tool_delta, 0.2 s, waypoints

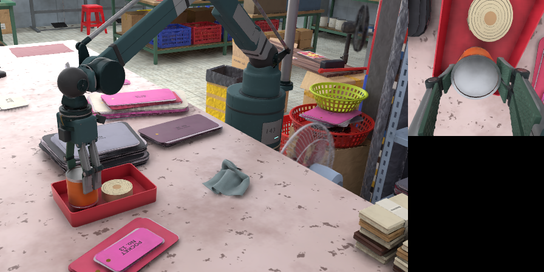R -347 669 1154, 0 100 0, 77 0 -64, 87. Camera 1515, 1 41 91, 100 -3 0

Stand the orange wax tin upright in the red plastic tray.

R501500510500500500485
